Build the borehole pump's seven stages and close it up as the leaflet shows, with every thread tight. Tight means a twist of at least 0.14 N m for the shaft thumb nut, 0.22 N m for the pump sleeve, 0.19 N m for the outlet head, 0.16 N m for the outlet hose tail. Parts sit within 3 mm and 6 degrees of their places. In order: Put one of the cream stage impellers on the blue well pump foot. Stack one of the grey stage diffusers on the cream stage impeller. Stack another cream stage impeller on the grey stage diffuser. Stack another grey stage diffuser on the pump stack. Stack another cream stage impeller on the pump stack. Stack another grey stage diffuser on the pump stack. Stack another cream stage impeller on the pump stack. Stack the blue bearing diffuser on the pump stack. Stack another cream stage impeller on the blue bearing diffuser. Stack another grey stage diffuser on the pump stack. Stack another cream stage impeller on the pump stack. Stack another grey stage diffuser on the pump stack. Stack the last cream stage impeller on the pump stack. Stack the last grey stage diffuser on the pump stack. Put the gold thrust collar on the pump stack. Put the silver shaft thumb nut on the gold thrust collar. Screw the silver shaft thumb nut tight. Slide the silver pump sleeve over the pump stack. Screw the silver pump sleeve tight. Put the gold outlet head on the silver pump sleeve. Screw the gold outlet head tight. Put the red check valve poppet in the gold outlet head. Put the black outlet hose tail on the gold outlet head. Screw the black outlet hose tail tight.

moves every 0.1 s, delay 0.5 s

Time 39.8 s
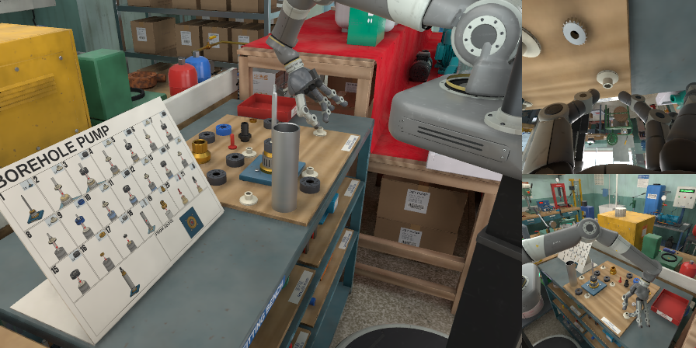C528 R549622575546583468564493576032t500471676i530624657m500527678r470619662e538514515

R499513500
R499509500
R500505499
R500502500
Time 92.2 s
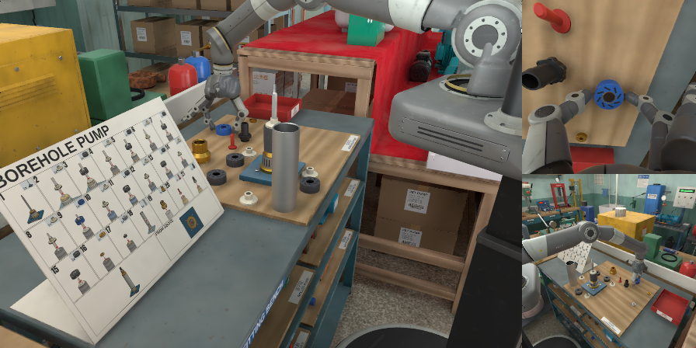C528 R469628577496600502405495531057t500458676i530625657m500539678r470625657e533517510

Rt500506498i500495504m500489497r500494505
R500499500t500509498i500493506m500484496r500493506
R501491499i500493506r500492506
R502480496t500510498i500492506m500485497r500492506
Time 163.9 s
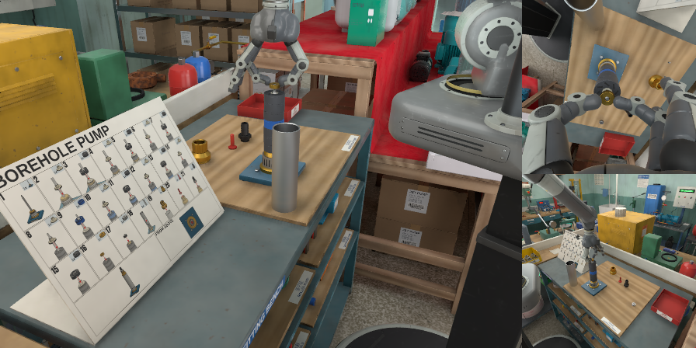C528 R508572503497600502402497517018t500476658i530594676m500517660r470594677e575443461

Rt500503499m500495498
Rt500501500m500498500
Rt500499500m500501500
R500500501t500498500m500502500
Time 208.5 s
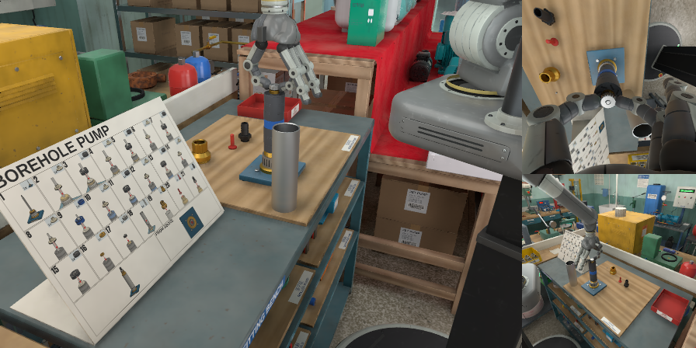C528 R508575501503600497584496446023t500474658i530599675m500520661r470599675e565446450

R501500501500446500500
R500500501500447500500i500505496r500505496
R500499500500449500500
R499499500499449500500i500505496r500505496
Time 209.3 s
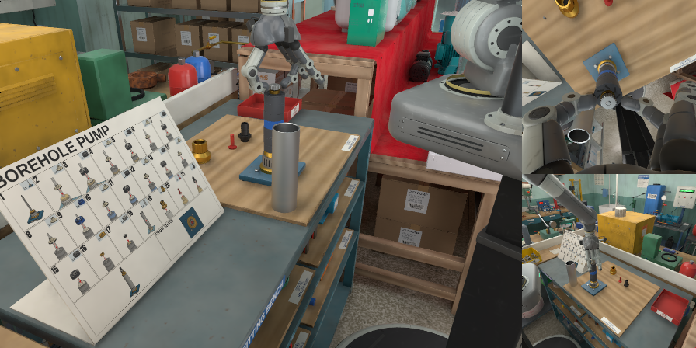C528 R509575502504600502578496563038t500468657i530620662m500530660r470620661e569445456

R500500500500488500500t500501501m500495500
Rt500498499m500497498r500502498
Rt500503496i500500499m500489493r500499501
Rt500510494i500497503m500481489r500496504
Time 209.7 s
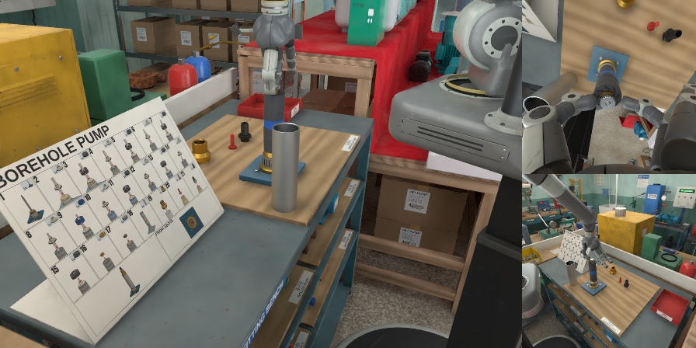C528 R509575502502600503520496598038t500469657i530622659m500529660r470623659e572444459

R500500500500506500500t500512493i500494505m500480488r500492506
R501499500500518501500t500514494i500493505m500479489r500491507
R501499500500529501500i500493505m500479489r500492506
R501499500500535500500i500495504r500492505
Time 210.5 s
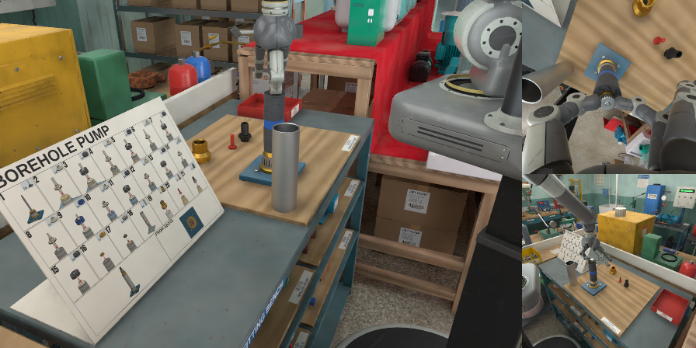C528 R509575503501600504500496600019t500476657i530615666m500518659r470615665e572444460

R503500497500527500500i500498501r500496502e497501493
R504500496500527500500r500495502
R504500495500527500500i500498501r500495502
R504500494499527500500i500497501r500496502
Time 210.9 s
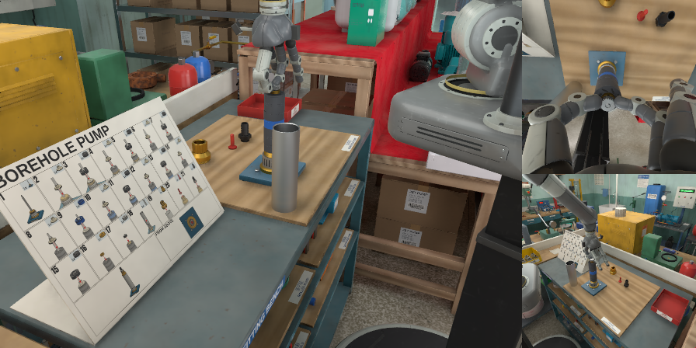C528 R508575503502600503548496588018t500477657i530607671m500518659r470607671e571444458

R502501493500527500500t500509495i500497501r500497501
R502501493500527500500i500497502
R503500493500527499500t500512495i500495502m500482491
R503500493500527499500
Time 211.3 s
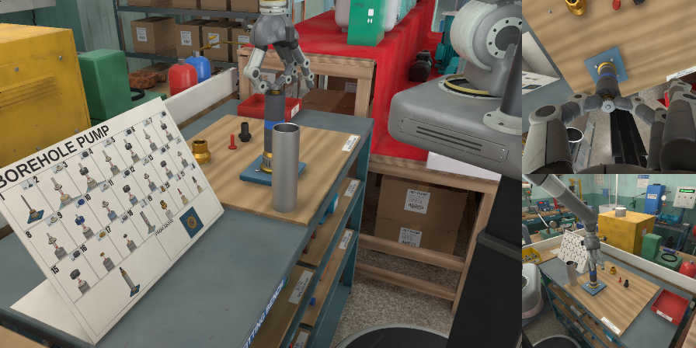C528 R508575503503600502580496560016t500478656i530604672m500517659r470600674e569445456

R501500494500527500500t500510497i500498501m500487494
R501501494500526500500t500506499i500497501m500491497r500499500
R501501494500526500500t500503500m500496499r500499501
R500501494500526500500t500500501m500499501
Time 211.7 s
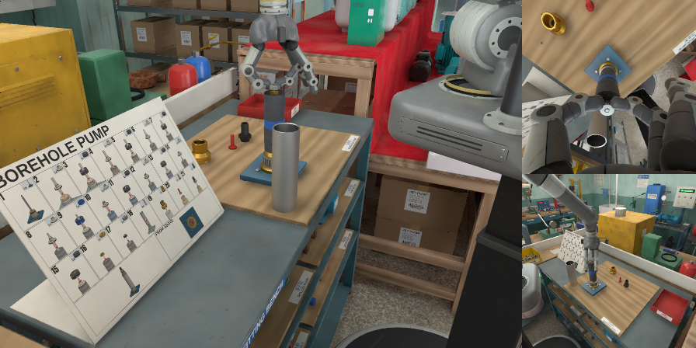C528 R508575503503600500597497523009t500480655i530601674m500512657r470595676e568445454

R498501494501521499500t500501501m500497500
R497502494501511499500i500501499m500498501r500501499
R497502495t500500502i500505498m500499501r500505497
Rt500499502i500510496m500500501r500510495
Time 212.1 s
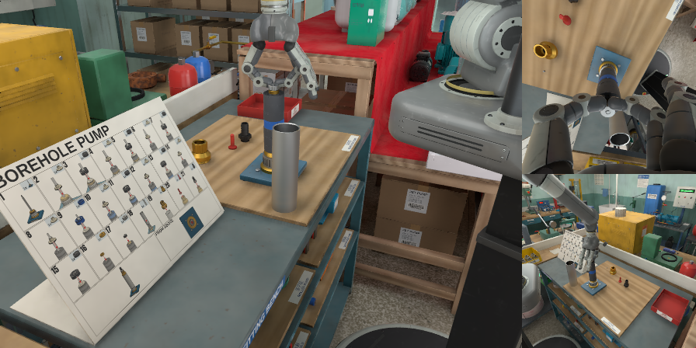C528 R509575502504600498598496481000t500484655i530597676m500508657r470594676e566446453

R497502495500499500500t500497502i500514493m500502502r500514493
Rt500498502i500515491m500501502r500516491
Rt500497502i500514491m500504502r500514491
Ri500511492m500506502r500511492
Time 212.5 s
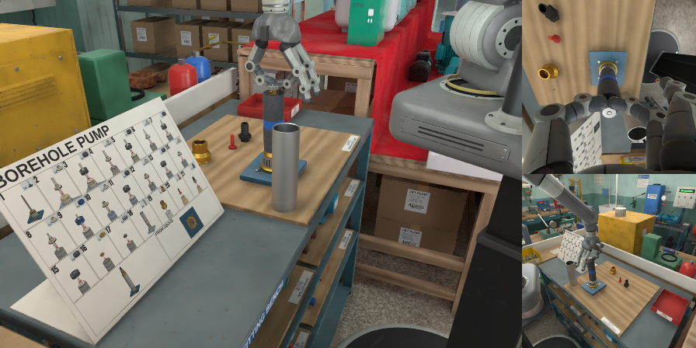C528 R509575502503600497588496453000t500486655i530594676m500508657r470594677e566446451

hold
Ri500505496r500505496
R499502495t500496501m500509503r500507495
Ri500505496m500510503
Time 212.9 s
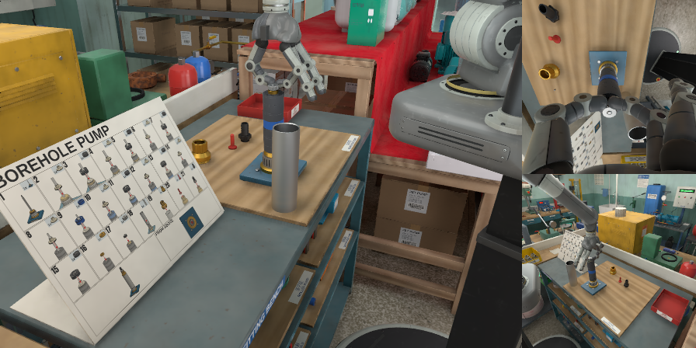C528 R509574502502600497588497453000t500485656i530608669m500509658r470609669e566446451

Rt500494500i500505496m500513503
R497501495500499500500i500504496
R499501499t500494501m500507500
R501500501501499500500t500495500i500504496m500501499
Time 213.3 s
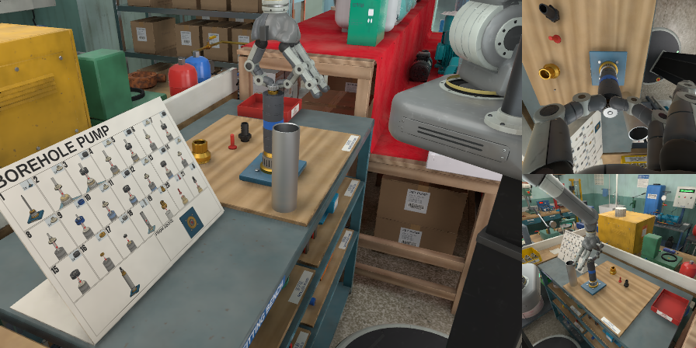C528 R509575502503600497588496453005t500483658i530617664m500511658r470619661e566446451

Rt500494500m500502499
R500500500500499500500
Rt500494500m500505500
Rm500504500
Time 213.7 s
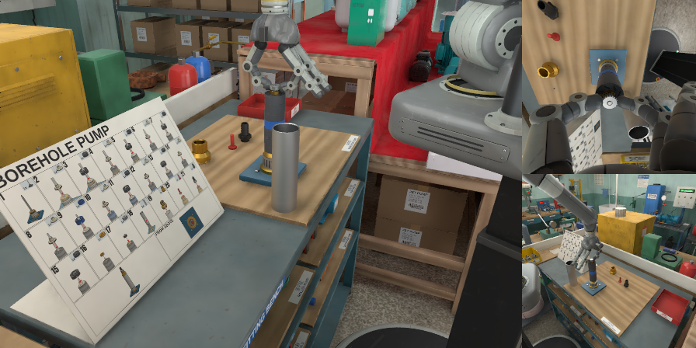C528 R508575500503600497589496454023t500478658i530622660m500524661r470624658e566446451

R501500500500499500500
hold
hold
hold
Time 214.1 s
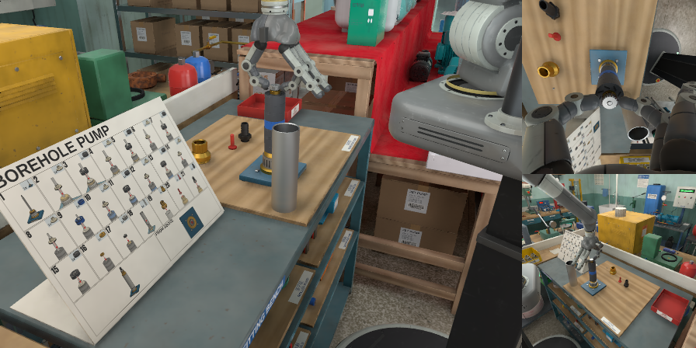C528 R508575501503600498589497455031t500472658i530621660m500526660r470624658e566446451

R500490500
R500480499
R501479500
R501485500
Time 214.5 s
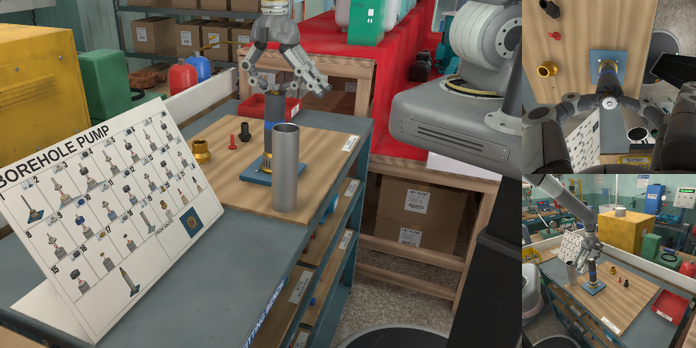C528 R509575501503600498590497456040t500468658i530622660m500530660r470624658e566446451

R499492500
hold
hold
hold
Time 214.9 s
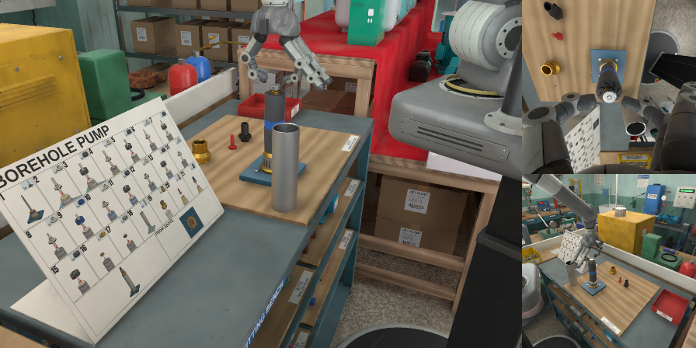C528 R508571501503600498590497456040t500468658i530622660m500530660r470624658e569445450

Rt500497503i500503498m500502503r500499501
Rt500486513i500495504m500515512r500492507
Rt500464520i500485511m500536519r500481513
Rt500454516i500475516m500545515r500472517
Rt500456506i500476514m500537506r500477513
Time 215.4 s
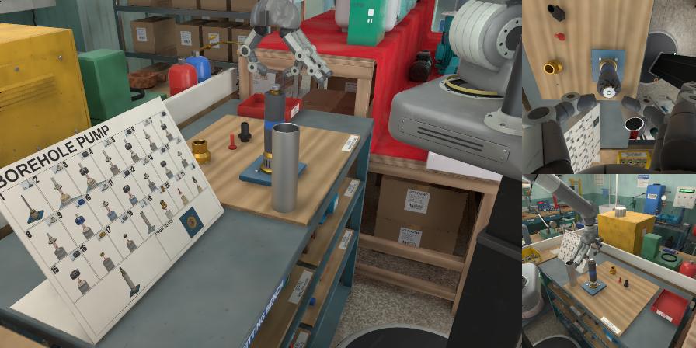C528 R508567501503600498590497456040t500468658i530622660m500531660r470624658e572444450

Rt500473499i500482509r500485507
Rt500486497i500491504m500512498r500493503
hold
Rt500498499
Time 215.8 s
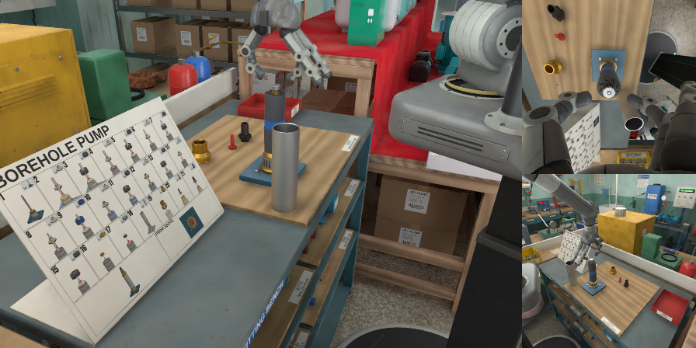C528 R509567501503600498590497456073t500453671i530617664m500548674r470615665e571444450

R501495500
R502488500
R502485495500496500500t500502500i500498500m500499500r500499500
R503489486500487499500t500509504i500494502m500495502r500494502
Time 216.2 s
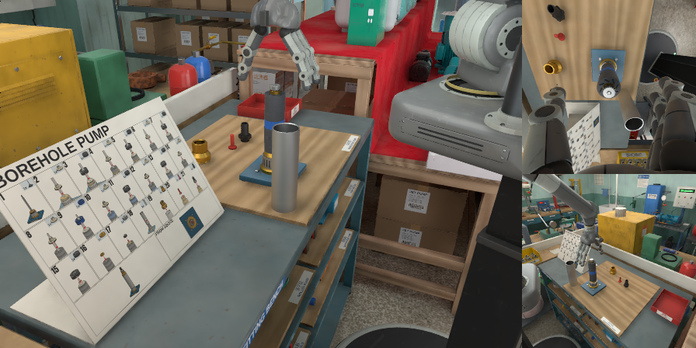C528 R509567501503600498590497456152t500409677i530592678m500587679r470591678e571444450

R503495480500478499500t500507500i500493500m500493500r500493500
R502500478500469500500t500505501i500499500m500499500r500499500
R502503477500464500500t500505502i500498501m500499501r500498501
R504506474500463500500t500501498i500496499m500496499r500495499
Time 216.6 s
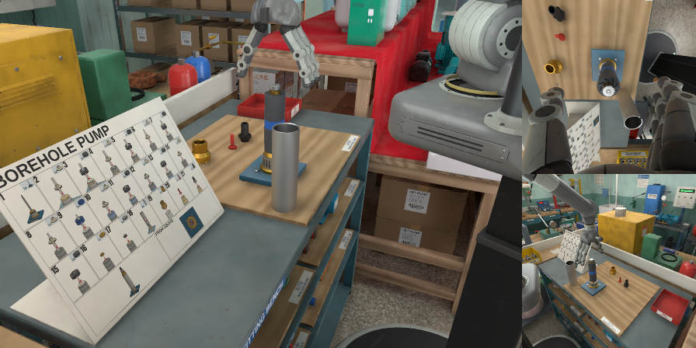C528 R509564500503600498590497456152t500408676i530591678m500590678r470591678e574443450

R503508470499463500500t500506498i500490499m500491499r500490499
R503509468499463500500t500505497i500492498m500492498r500492498
R503510469500463500500t500507498i500490499m500491499r500490499
R503510471500464500500t500506499i500489500m500489500r500488500
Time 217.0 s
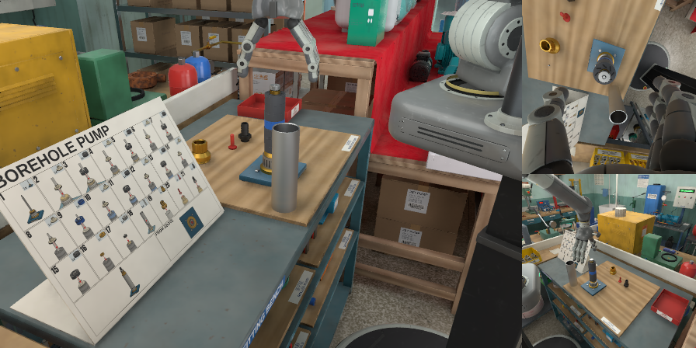C528 R510561493504600499599496487146t500416678i530584679m500584679r470585679e580441450

R503510473499464500500t500507499i500488500m500488500r500487500
R503511476499463500500t500507500i500488500m500488500r500487500
R502513478500468500500t500508500i500488500m500489500r500488500
R502516478500478500500t500508500i500488500m500488500r500488500
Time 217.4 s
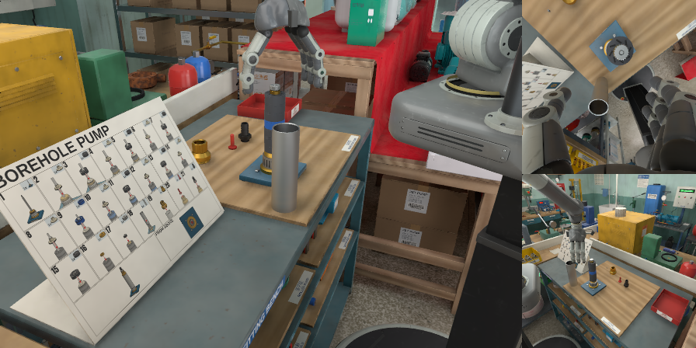C528 R512565480504600501590496544133t500421677i530576678m500577679r470576678e585440450

R502518482499488500500t500509500i500495500m500489500r500495500
R501516490499495500500t500510500i500495500m500495500r500495500
R500511497t500511500i500496500m500496500
R501505500t500511500
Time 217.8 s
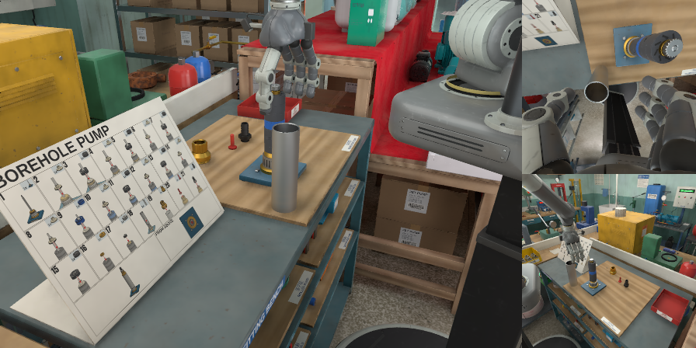C528 R513570469503600503551496586111t500429676i530562678m500563678r470561678e586439449

Rt500504500i500497500m500496500r500497500
Rt500510499i500492499m500492499r500492499
Rt500501500i500499500m500499500r500499500
R499500500t500511499i500496500m500497500r500497500
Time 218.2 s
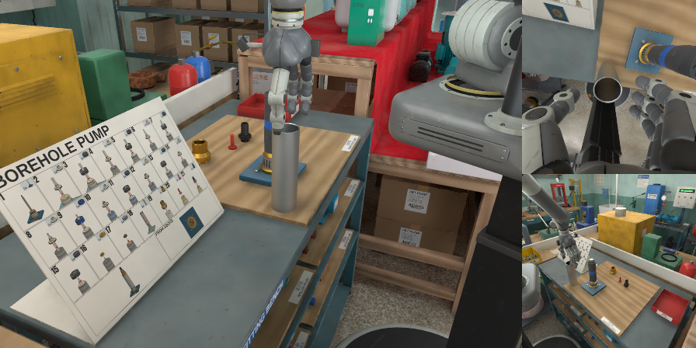C528 R514577461502600503530496595090t500438676i530552678m500551678r470551678e583440447

Rt500499500i500503500m500504500r500504500
Rt500499500i500503500m500503500r500503500
hold
R501502500
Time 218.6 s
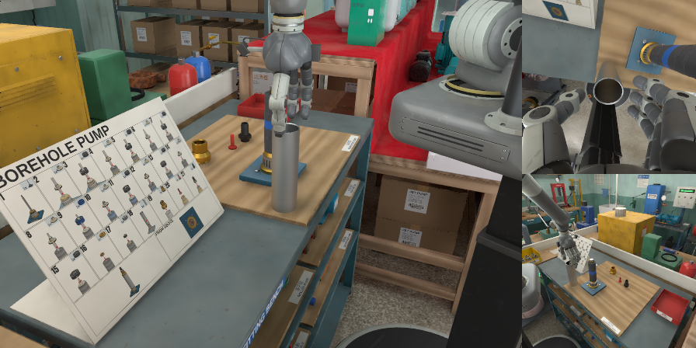C528 R514578461502600503530497595076t500447676i530547678m500546678r470547678e582440447

R501506500
R500512500i500499500r500500501
R500516500e487504493
R501515500r500499500
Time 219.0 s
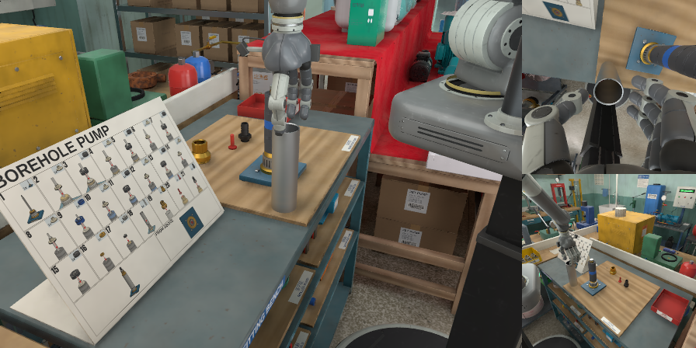C528 R514578461502600503530497595073t500451676i530547678m500547678r470547678e582440447

R500510499
R500505500
hold
Rt500508500i500492500m500492500r500492500
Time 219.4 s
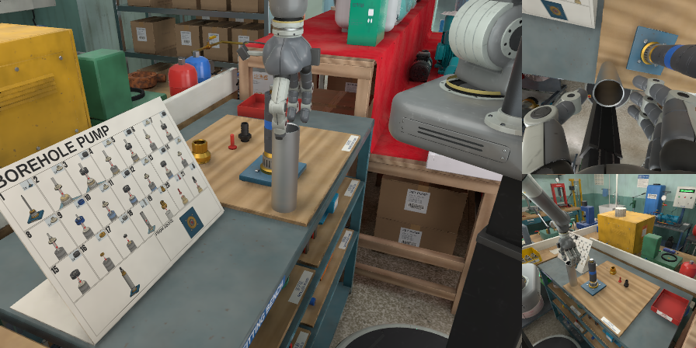C528 R514581461502600503530497595075t500450676i530548678m500548678r470548678e579441446

Rt500512500i500488500m500488500r500488500
Rt500512500i500488500m500488500r500488500
Rt500512500i500488500m500488500r500488500
Rt500499500i500488500m500501500r500488500
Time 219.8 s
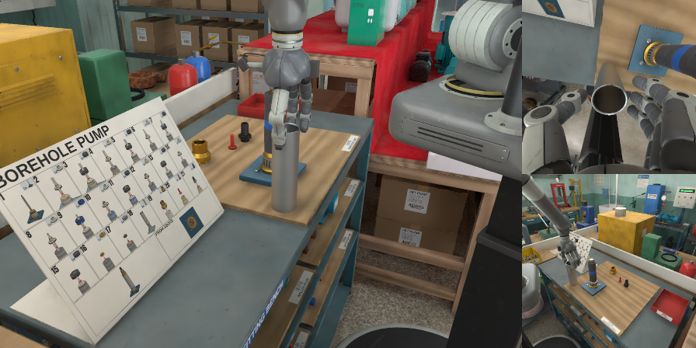C528 R514586461502600503530497595075t500450676i530548678m500548678r470547678e575443444

Rt500499500i500489500r500489500
Rt500509498i500500499m500494498r500499499
Rt500519495i500499498m500488498r500498498
Rt500526492i500496497m500485497r500495497
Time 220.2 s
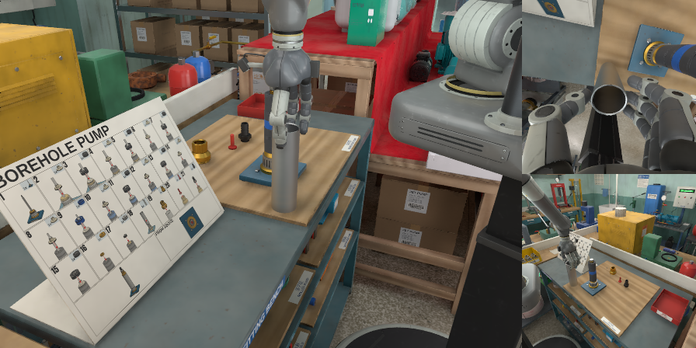C528 R514586461502600503530497595057t500459676i530537678m500539678r470537678e575443444

Rt500523493m500484497r500493497
Rt500522494i500493499m500480497r500491498
Rm500480496
Rr500491498
